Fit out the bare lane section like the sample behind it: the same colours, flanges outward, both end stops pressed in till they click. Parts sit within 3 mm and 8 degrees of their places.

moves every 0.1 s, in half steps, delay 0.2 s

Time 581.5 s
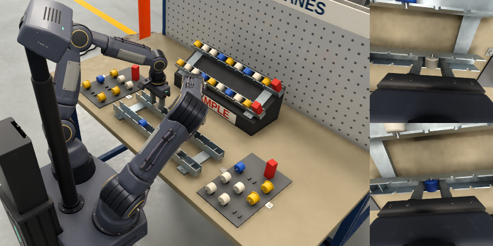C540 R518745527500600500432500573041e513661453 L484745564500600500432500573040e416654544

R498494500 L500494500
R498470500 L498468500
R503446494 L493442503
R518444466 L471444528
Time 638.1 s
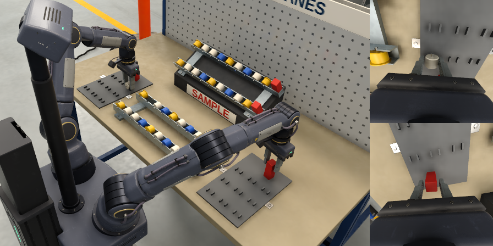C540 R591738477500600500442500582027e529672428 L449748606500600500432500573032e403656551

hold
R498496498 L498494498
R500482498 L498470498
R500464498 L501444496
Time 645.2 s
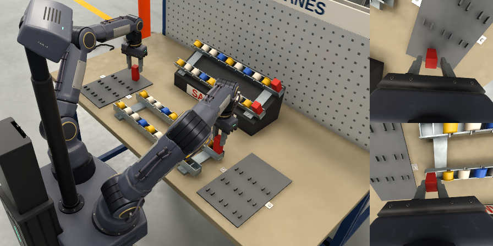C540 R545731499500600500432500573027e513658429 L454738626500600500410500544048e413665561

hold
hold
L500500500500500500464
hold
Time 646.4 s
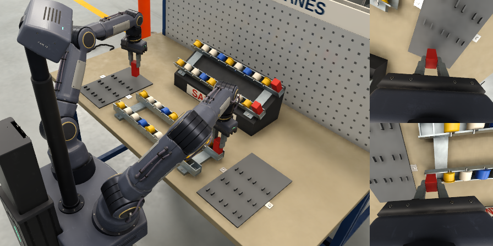C540 R544735499500600500432500573027e514658429 L454729626500600500410500544027e413664560

R498504500
R498496500
R498494500
hold
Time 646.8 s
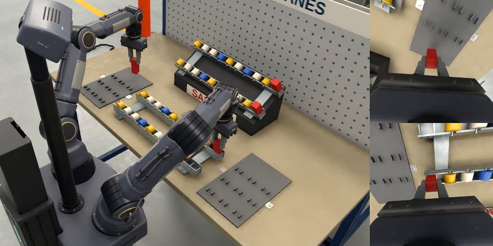C540 R545736499500600500432500573027e514658429 L455728626500600500410500544027e413664560

hold
hold
hold
L496498499
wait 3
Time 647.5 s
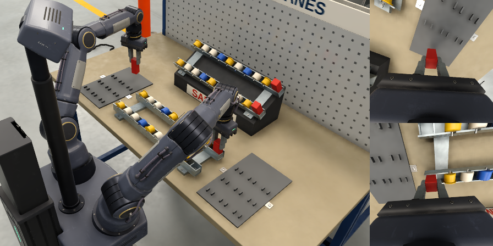C540 R545736499500600500432500573027e514658429 L454728626500600500410500544027e413664560

R498496500500500500515e509506497 L508478477500502498500
R498498500e508506499 L520460453
L532460424502504500500
L539478409500506502500
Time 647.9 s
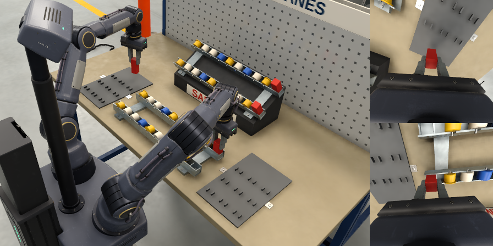C540 R545736499500600500432500573027e515659429 L456725623500600500411500545027e412662556

L546490400500508500500
L547496398498508500500
L547500396498508500500
R498500498 L547500398500508500500
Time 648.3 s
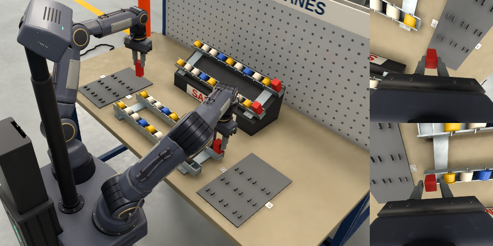C540 R544736499500600500432500573042e515659429 L465721602500600501413500549027e409655547

L547498398500508500500
R498494498 L547498396498506500500
R499464496 L547498394498506500500
R502432490500500500540 L547498396500508500500
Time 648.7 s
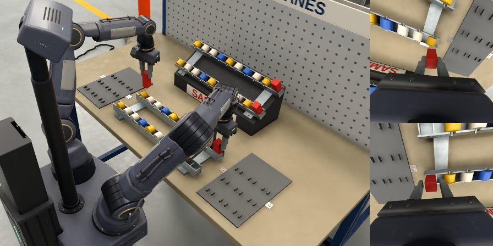C540 R544736499500600500432500573042e515659429 L474721584500600501415499553027e408651541

R513416470502500500540 L547496396500508498500
R525422443500500500540 L549498396500508498500
R536446415500500500540 L549498398498508500500
R538472401500500500540 L549500398498508500500
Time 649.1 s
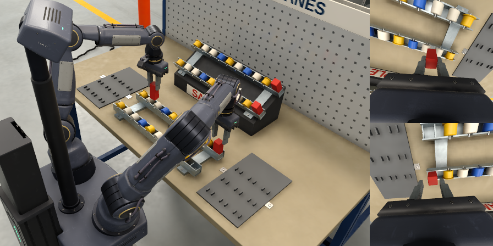C540 R546723495500600500432500573042e510656424 L483721563500600501418500558027e411650536

R542490391500500500540 L547498398500506500500
R543496394498500500540 L547500398500506500500
R544498392 L547498396500508500500
R543498394 L547498398498508500500
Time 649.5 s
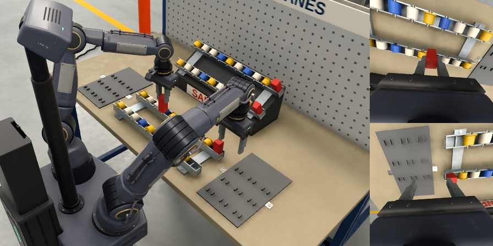C540 R556717472500600500432500573092e502653415 L495721538500600501422499562027e418650532

R541498393 L547498396498508498500
R543498394 L549500396500508498500
R534500412 L546500400500508500500
R528500429 L546500400500506500500
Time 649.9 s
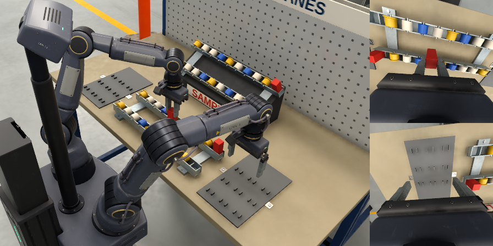C540 R565717450500600500432500573110e497651411 L505721517500600501425500566027e428651525

R512500461 L544500402498506500500
R503498484 L545500396498508498500
L545500398500508498500
L544504404500506498500
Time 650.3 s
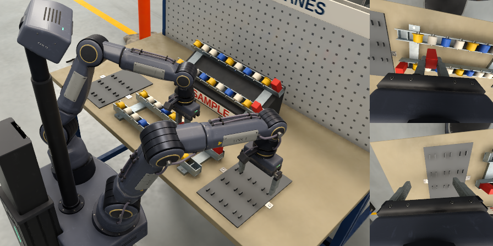C540 R569718440500600500432500573110e496651411 L513722499499600500428499570027e439655516

L535516423500506500500
L522524449
L508518475
L501506492
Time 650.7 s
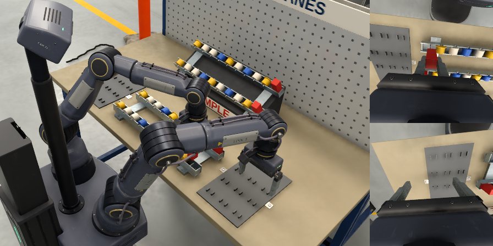C540 R569718440500600500432500573110e496651411 L522725480499600501432499573027e449660507

hold
hold
hold
hold
R496498501 L496498501
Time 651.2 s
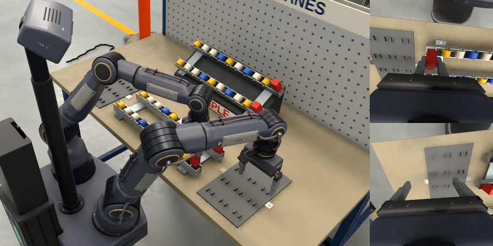C540 R569718440500600500432500573110e496651411 L523726479500600500432499573027e449660506

hold
L496498501
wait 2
L498506502
L498512500
L498520500
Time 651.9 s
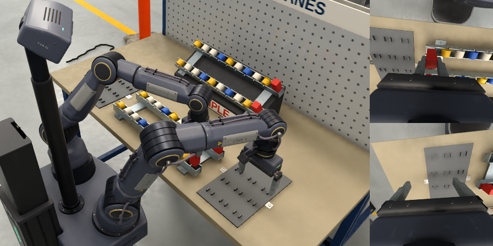C540 R569718440500600500432500573110e496651411 L522726479500600500432500573027e449660506

L498522500
L498528502
L496528501
L498528502
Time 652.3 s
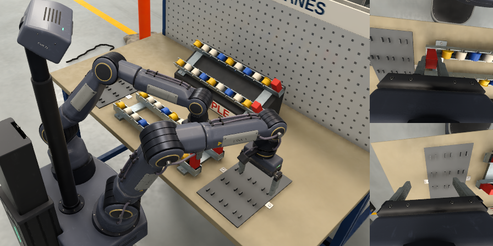C540 R569718440500600500432500573110e496651411 L523730479500600500432499573027e450661506

L498526502
L498522500
L498514500
L498506502
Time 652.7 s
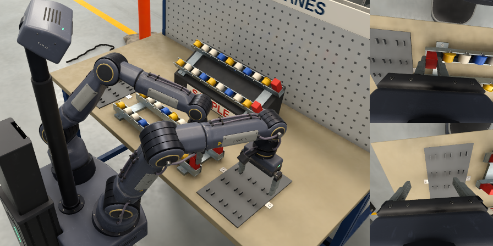C540 R568717440500600500432500573110e496651411 L523736479500600500432500573027e451662507

L498498502
L498496502
hold
hold
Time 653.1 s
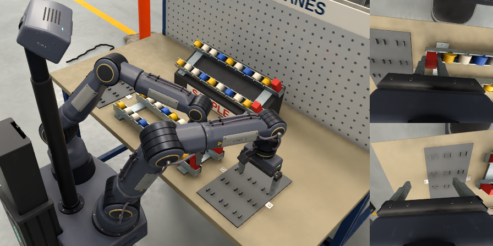C540 R569718440500600500432500573110e496651411 L523736479500600500432500573027e451662507

L498498502
L498500502500500498515
hold
hold
hold
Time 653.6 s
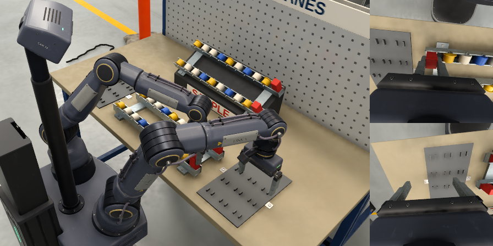C540 R569718440500600500432500573110e496651411 L523736479500600500432500573041e451662507

L496492499
L496464499
L494430499500500500540
L485404495500500500540
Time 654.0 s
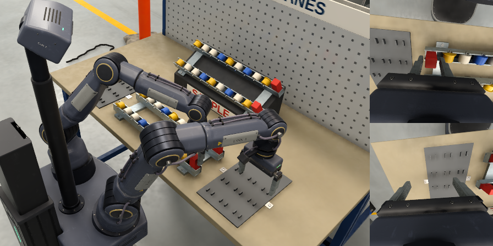C540 R569718440500600500432500573110e496651411 L523731479500600500432500573049e450661507

L471398491500500500540
L444406485500500500540
L420428481
L416458480e439464516
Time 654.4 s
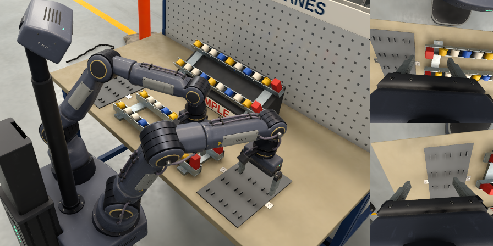C540 R569718440500600500432500573110e496651411 L515712477500600500431500573106e444656506

L430482483e451476516
L457496491
hold
hold
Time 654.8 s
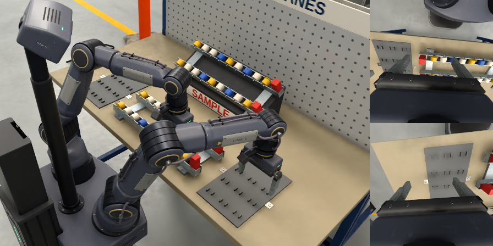C540 R568718440500600500432500573110e496651411 L503708474500600500432500573110e433651509

hold
hold
hold
hold
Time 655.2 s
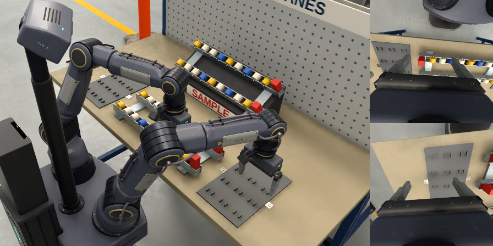C540 R569718440500600500432500573110e496651411 L503708474500600500432500573110e433651509

hold
hold
hold
hold
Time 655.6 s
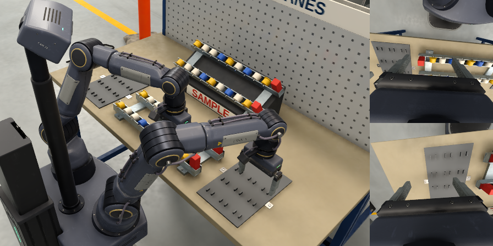C540 R569718440500600500432500573110e496651411 L503708474500600500432500573110e433651509

hold
hold
hold
hold
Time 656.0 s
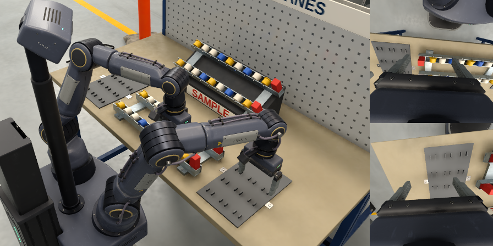C540 R569718440500600500432500573110e496651411 L503708474500600500432500573110e433651509

done
